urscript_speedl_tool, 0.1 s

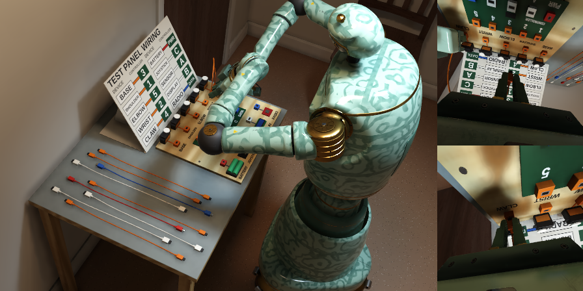R 116 1387 1488, -56 79 25, -42 -1 -91, 12. L 94 1242 1298, -54 81 24, -43 -1 -90, 12. Base. Camera 1433, 7 76 65, 100 -9 0

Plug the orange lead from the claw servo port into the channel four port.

speedl(in_tool([0.014, 0.002, 0.018, 0.02, 0.01, -0.03]), a=5) # right
rq_move(254) # right
speedl(in_tool([0.000, 0.000, 0.000, 0.00, 0.00, 0.00]), a=5) # left
rq_move(255) # left
set_base([0.000, 0.000, 0.00])
